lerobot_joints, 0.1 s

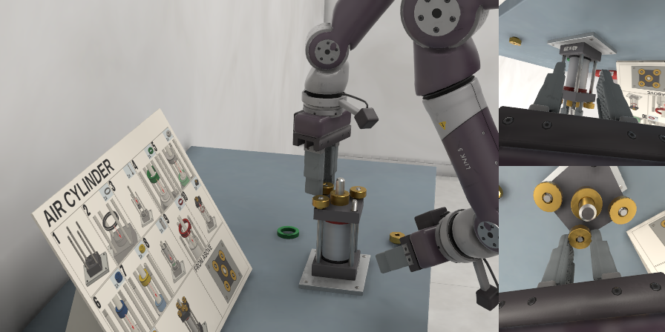R joints -19 53 24 66 0 37 34, 522 -33 141, 1 1 -100, 27 96 1, 25. L joints -3 49 63 97 -27 -80 -15, 367 73 88, 66 -48 -57, 59 81 0, 42. Torso joints 885. Base. Camera 173 1162 633, 34 -87 -35, -93 -37 1
{"right_j1.pos": -18.6, "right_j2.pos": 52.5, "right_j3.pos": 24.0, "right_j4.pos": 65.6, "right_j5.pos": 0.4, "right_j6.pos": 37.3, "right_j7.pos": 33.8, "right_grip.pos": 26, "left_j1.pos": -3.1, "left_j2.pos": 48.8, "left_j3.pos": 62.6, "left_j4.pos": 96.8, "left_j5.pos": -27.0, "left_j6.pos": -79.8, "left_j7.pos": -15.1, "left_grip.pos": 44, "t1.pos": 884.6, "forward.pos": 0.0, "left.pos": 0.0, "turn_left.pos": 0.0}

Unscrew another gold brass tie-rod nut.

{"right_j1.pos": -19.1, "right_j2.pos": 52.6, "right_j3.pos": 23.9, "right_j4.pos": 65.3, "right_j5.pos": 0.6, "right_j6.pos": 37.9, "right_j7.pos": 4.1, "right_grip.pos": 0, "left_j1.pos": -3.2, "left_j2.pos": 48.9, "left_j3.pos": 62.7, "left_j4.pos": 96.8, "left_j5.pos": -26.9, "left_j6.pos": -79.9, "left_j7.pos": -15.1, "left_grip.pos": 44, "t1.pos": 884.7, "forward.pos": -0.1, "left.pos": 0.0, "turn_left.pos": 0.0}
